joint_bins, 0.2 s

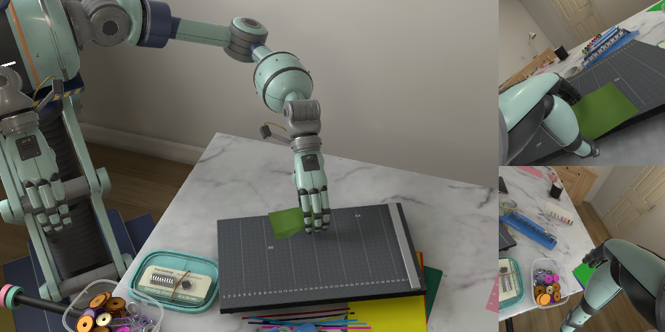R joints 109 20 -87 107 -108 92 -93, 515 11 1047, 0 0 -100, 100 0 0, 96, tips 15 -12 123, 21 106 124, 4 106 125, -13 107 122. L joints 5 67 -4 95 80 -43 -13, 549 481 808, 22 -10 -97, -94 24 -23, 76, tips 15 -2 125, 21 -93 125, 4 -93 125, -12 -93 122. Torso joints 320. Camera 1459 49 1891, -69 24 -68, 39 92 -8

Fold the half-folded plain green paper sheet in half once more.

128 128 128 128 128 128 128 255 128 128 128 128 128 128 128 128 128 128 128 128 123 129 132 130 128 132 129 197 128 128 129 128 130 128 128 128 128 128 133 128 128
